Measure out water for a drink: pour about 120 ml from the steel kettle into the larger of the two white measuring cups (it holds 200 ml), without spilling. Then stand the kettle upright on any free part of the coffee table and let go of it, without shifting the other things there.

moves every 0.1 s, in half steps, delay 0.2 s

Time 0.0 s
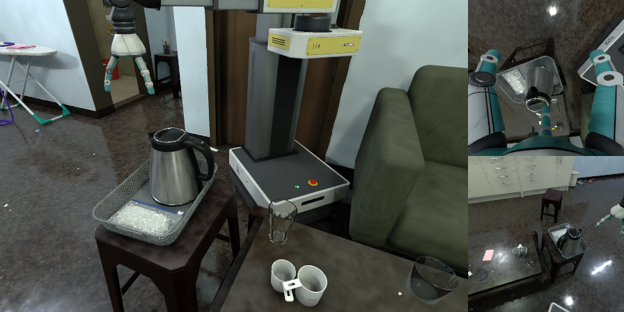C532 R420554446500600500593500536142t500418647i571541647m429541647e442492457

hold
Rt500498499i502501499m498501499
Rt500490495i509505495m491505495
Rt500481488i518510489m482510489
Rt500476483i521513484m479513484
Rt500480485i517510486m483510486
Rt500490491
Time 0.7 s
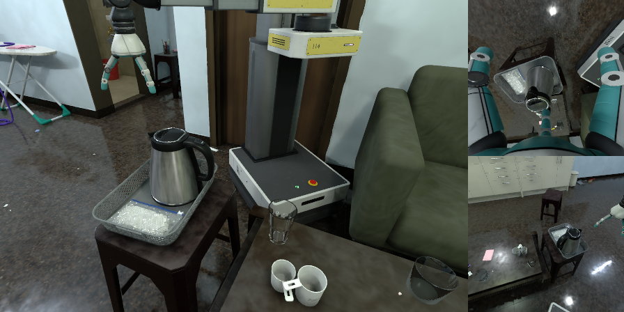C532 R420554446500600500593500536142t500405639i582547641m418547641e442492457

Rt500497496
Ri502501498m498501498
hold
R503500496498504500500t500504503i497498502m503498502
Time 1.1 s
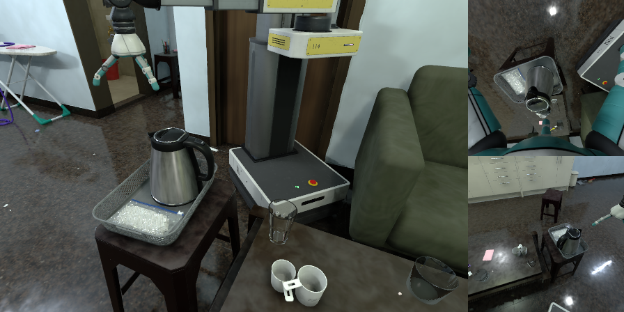C532 R420554446500600500593500536142t500391627i595555629m405555629e442492457

R506500491496512501500t500505504i495497503m505497503
R511500484491522502500t500505504i495497503m505497503
R517498479485530503500t500505504i495497503m505497503
R519498475483534503500t500503502i497498502m503498502
R519496475484536501500t500508505i489494507m511494507
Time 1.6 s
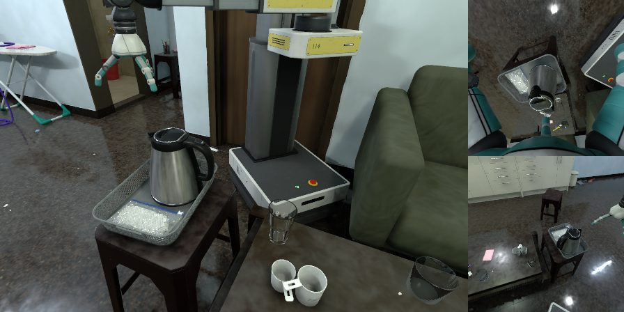C532 R421554444500600497596501529142t500395631i590552633m410552633e444492457

R519496475482538500500t500502502i499500500m501500500
R519494475482538498500t500503502i495497503m505497503
R521494476482536498500t500498499i505503497m495503497
R519494475482536496500
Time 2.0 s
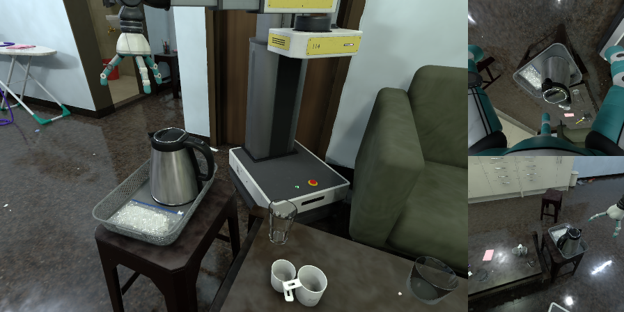C532 R424553438496599486600504504142t500402635i582548638m418548637e449492459

R519492477480536496500
R519490477481536494500
R519490477481536494500
R519490477481534492500
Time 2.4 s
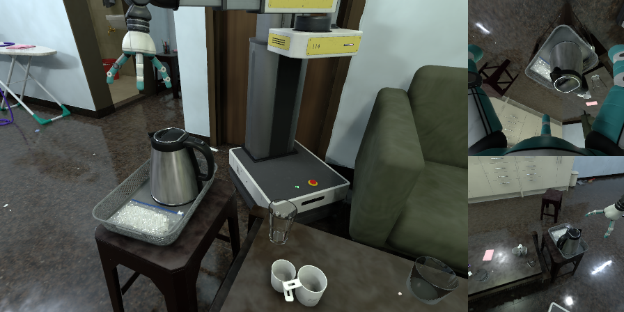C532 R428552434494597477598502481142t500400634i586550635m414550635e455492460

R518488479481534492500
R518488479482534490500
R518488479482534490500
R518486481482534490500
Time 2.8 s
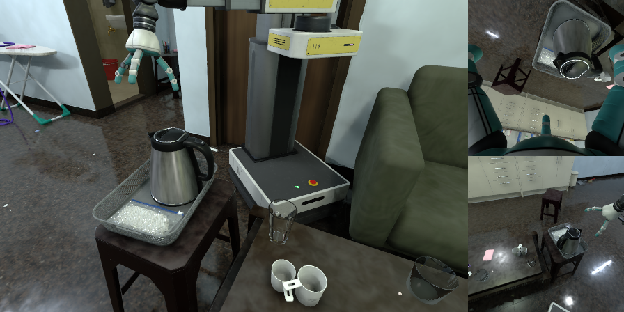C532 R432550428490593465589492455142t500400634i587550635m413550635e460492462

R518486483480534488500
R518484483480534488500
R516484483480532486500
R518484483480532486500
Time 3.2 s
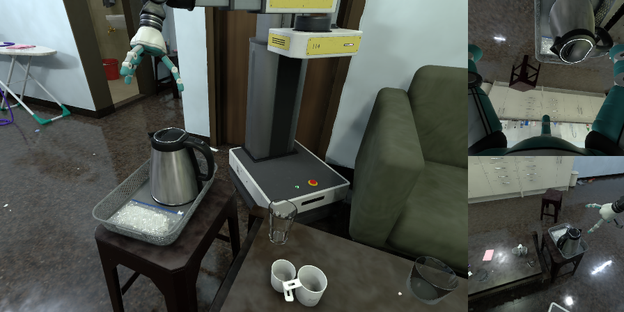C532 R435547424487589456574479436142t500400634i587550635m413550635e465492464

R517484485480532486500
R517482485480532486500
R517482485479530483500
R517482487479530482500
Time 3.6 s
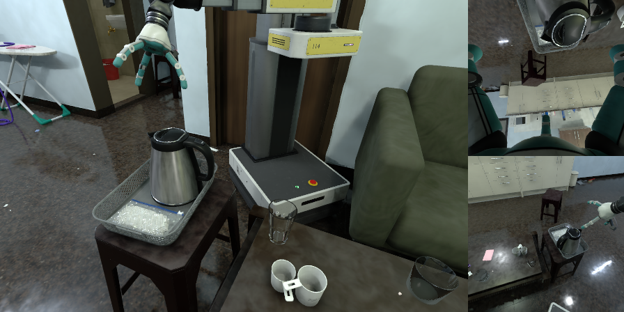C532 R439544420484583447555463425142t500400634i587550635m413550635e470492465

R517482487479530482500
R517482487479530482500
R515480489479530482500
R517480489479528482500
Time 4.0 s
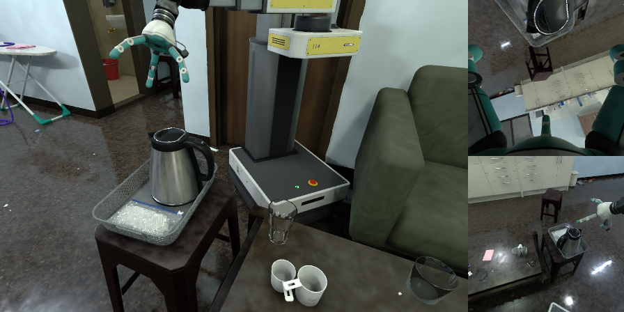C532 R442540417482577439533447422142t500400634i587550635m413550635e475492467

R516480491480528480500
R516480491480528480500
R514480493480528480500
R514478493478526479500
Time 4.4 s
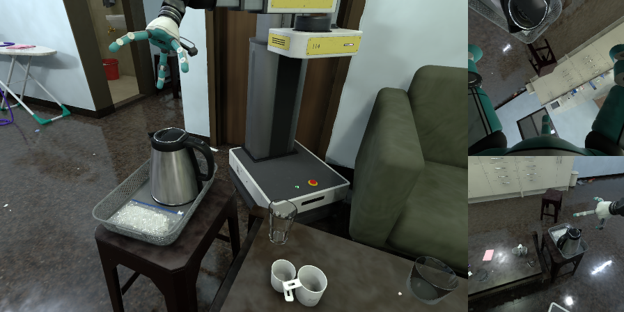C532 R445536415478571433509433426142t500400634i587550635m413550635e480492469

R514478493478526477500
R515480495478526477500
R515480495478526477500
R515478497478524477500
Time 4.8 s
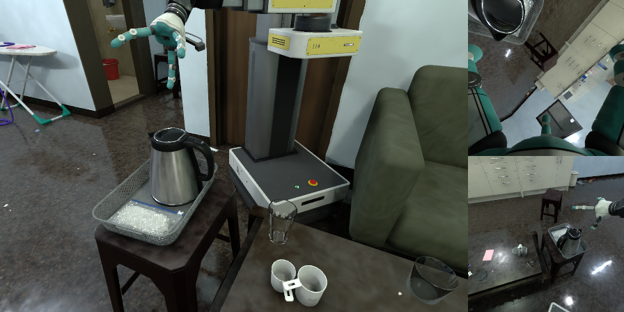C532 R448532413475564427485423438142t500400634i587550635m413550635e485492471

R513478497478524477500
R513478498479524475500
R513478498479522475500
R513478498477522475500
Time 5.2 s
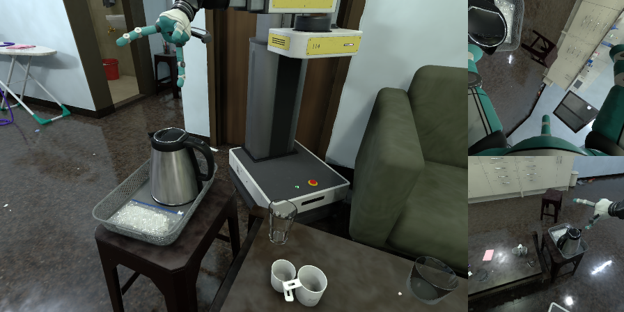C532 R451527412471557423462419455142t500400634i587550635m413550635e490492473

R512478500477522475500
R512478500477522475500
R512480502479522475500
R512480502477520473500
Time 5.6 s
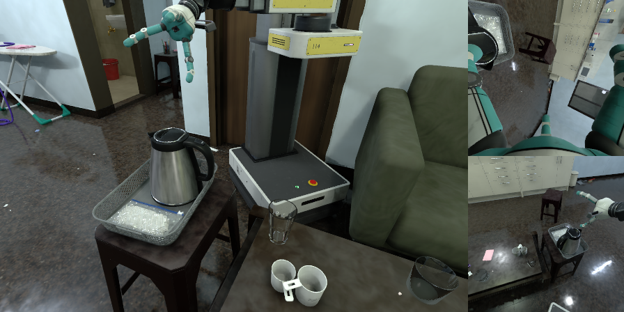C532 R453523412468550419442422475142t500400634i587550635m413550635e494492475

R514480503477520473500
R511478504477520473500
R511478504477520475500
R511480506477518473500
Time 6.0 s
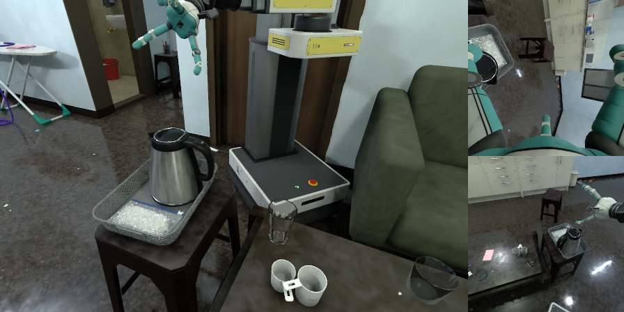C532 R455519412465543417426433497142t500400634i587550635m413550635e498492477

R509482506479516475500
R507486506483512482500
R504490503490508490500
hold
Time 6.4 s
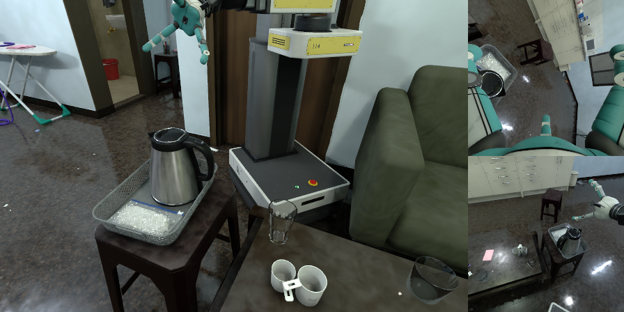C532 R457515413461536415416448517142t500400634i587550635m413550635e503492479

hold
hold
R500502500
R500508500e500508500
R500518500e500518500
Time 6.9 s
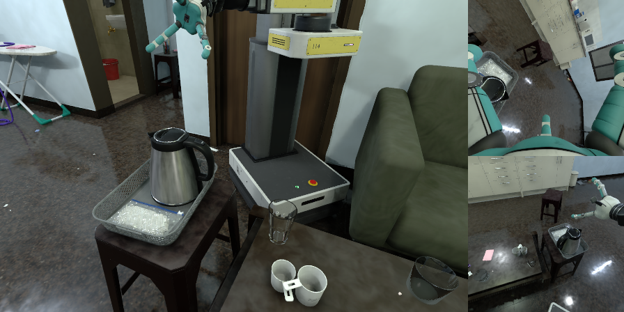C532 R458513413460534415415453522142t500400634i587550635m413550635e504492479

R500528500e500530500
R500536500e500536500
R500544500e500542500
R500552500e498546500
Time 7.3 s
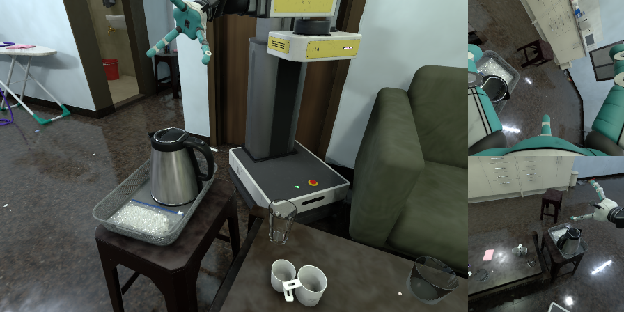C532 R458517413460534415415453522142t500400634i587550635m413550635e504496479

R500560500e498548498
R500558500e498548498
R500556500e498548498
R500554500e500548500
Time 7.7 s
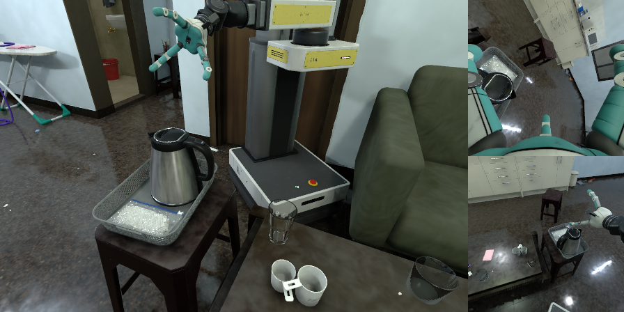C532 R458528413460535416414453521142t500400634i587550635m413550635e504505479

R500552500e500548500
R500552500e500548500
R500554500e500548500
R500556500e500548500
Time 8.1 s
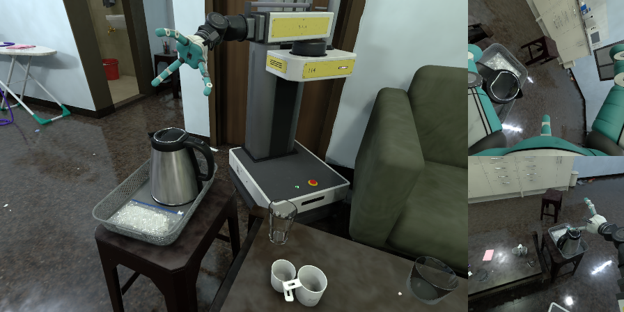C532 R458538413460536416414453521142t500400634i587550635m413550635e504515479

R500554500e500548500
R500554500e500548500
R500554500e500548500
R500554500e500548500
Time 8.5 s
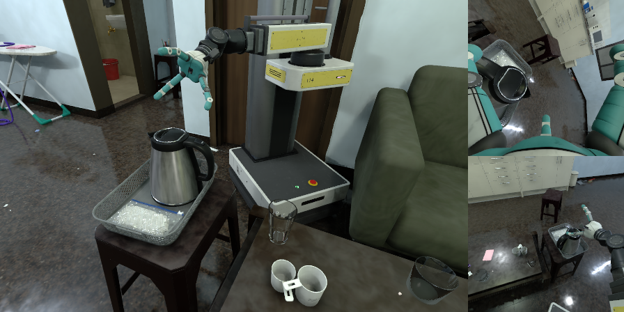C532 R458548413460536416414453521142t500400634i587550635m413550635e504525479

R502552500e500548500
R500552500e500548500
R500550500e500548500
R500552500e498548500
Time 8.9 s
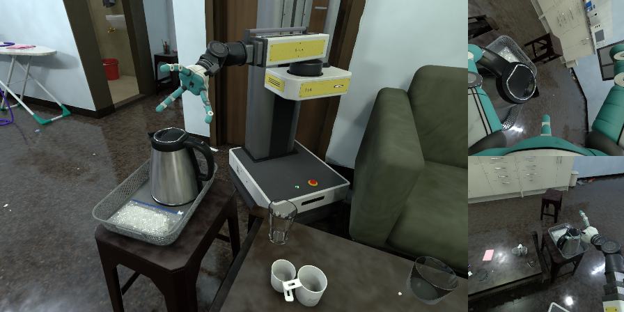C532 R458558413460536416414453521142t500400634i587550635m413550635e504535479

R500554500e500548500
R500552500e500548500
R500552500e500548500
R500554500e500548500
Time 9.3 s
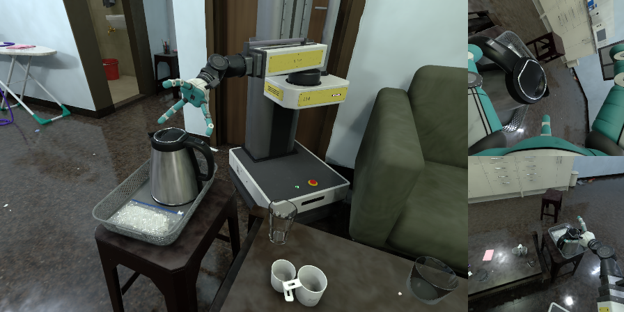C532 R458567413460536416414453521142t500400634i587550635m413550635e504545479

R500552500e500548500
R500550500e500548500
R500544500e502548502
R500536500e502542502
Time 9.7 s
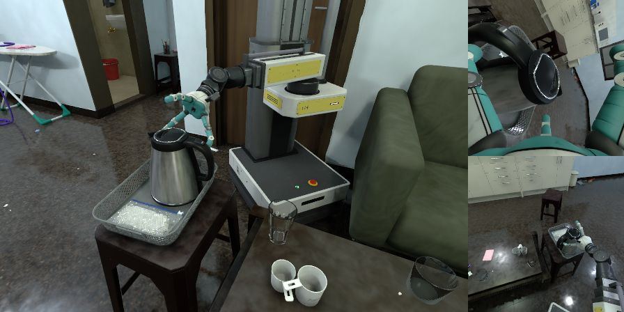C532 R458577413460536416414453521142t500400634i587550635m413550635e504555479

R500524500e500528502
R500512500e500514500
R500504500
hold
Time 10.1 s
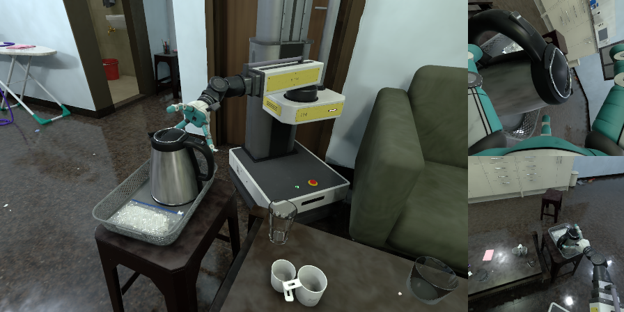C532 R458584413460534415415453522142t500400634i587550635m413550635e504563479

hold
R496500491
R489500482500498500500
R482498470498496500500
R479498463498494500500
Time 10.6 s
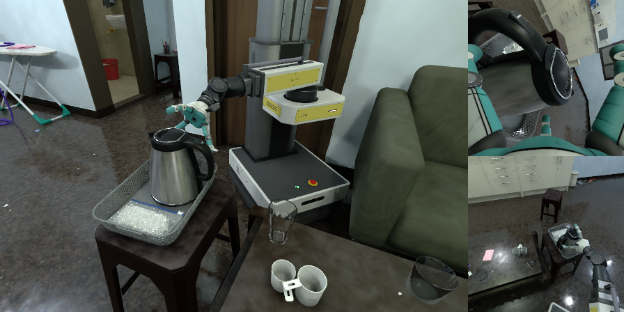C532 R457585412460534415415453522142t500400634i587550635m413550635e504564479

R476498458
R475498460500496502500
R480498467500496502500
R487498475498496500500
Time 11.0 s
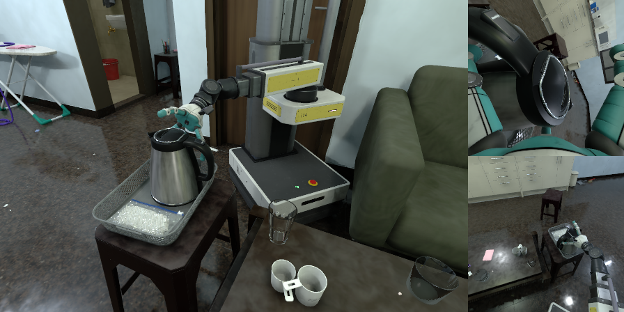C532 R453584405462534414414453520142t500400634i587550635m413550635e498564473

R493498486
hold
hold
Rt500501501i499500500m501500500
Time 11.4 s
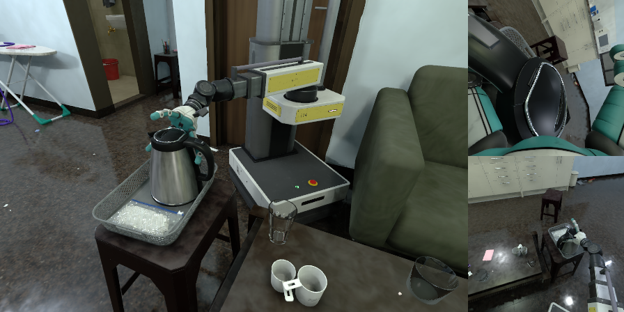C532 R450584400464533413414453518142t500400634i587550635m413550635e493564469

Rt500504504i496498503m504498503
Rt500507506i494496505m506496505
Rt500510507i491495507m509495507
Rt500511508i490494508m510494508
Rt500499499i490494507m510494507
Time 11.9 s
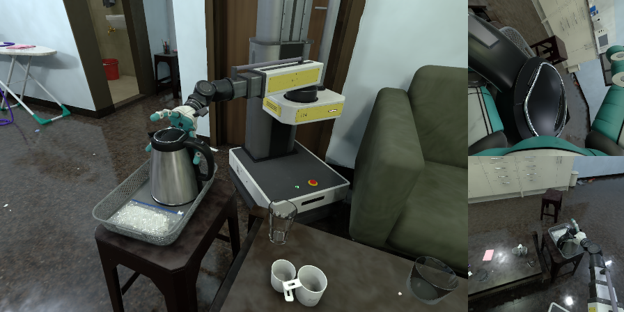C532 R450584401464533413414453518142t500404638i583548638m417548638e493564469

Ri490494506m506496504
Ri490494503m499500499
R500500498i491494502
Ri491495500
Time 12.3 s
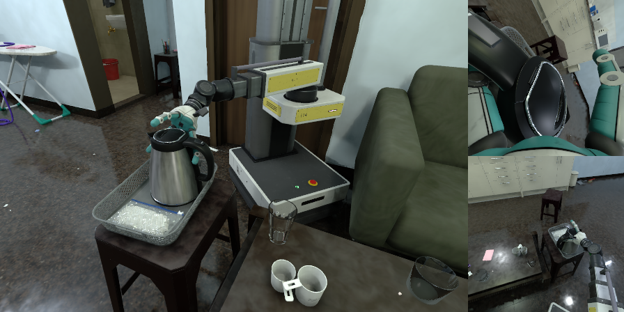C532 R450584401464533413414453518142t500405639i572542646m425544644e493564469

Ri492495500m498501499
Ri491495499
Ri491495500
Ri490494500
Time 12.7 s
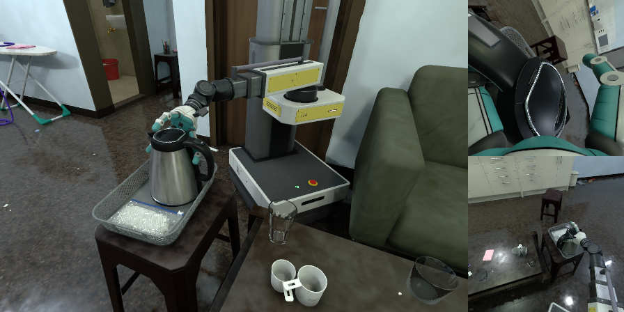C532 R450584401464533413414453518142t500405638i560535647m421546641e493564469

Ri490494500
Ri490494500
Ri490494500
Rt500520510i486492499m517490507
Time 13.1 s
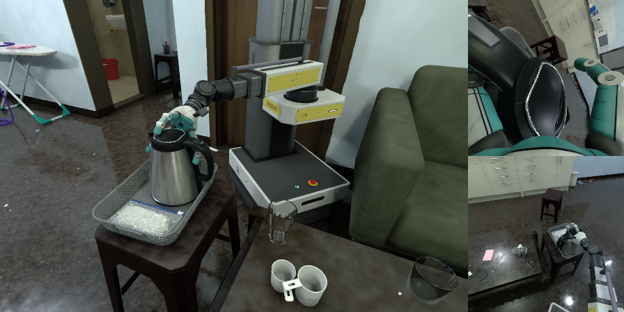C532 R450584401464533413414453518142t500405638i549528647m421546641e493564469

Rt500535513i473484494m535480511
Rt500547512i462479485m551470508
Ri470483487m545471506
Rt500536506i483490493m538467505
